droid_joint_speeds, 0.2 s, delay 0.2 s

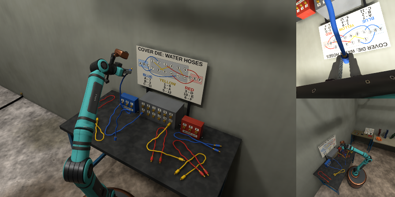R joints -5 -23 83 -38 67 36, 485 -88 561, 75 -50 -43, 55 83 0, 17. Base. Camera -718 -495 1220, 80 19 -57, 22 -97 0

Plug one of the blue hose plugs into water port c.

[0.15, 0.13, -0.29, 0.45, -0.10, -0.44, 1.00, 0.000, 0.000, 0.00]
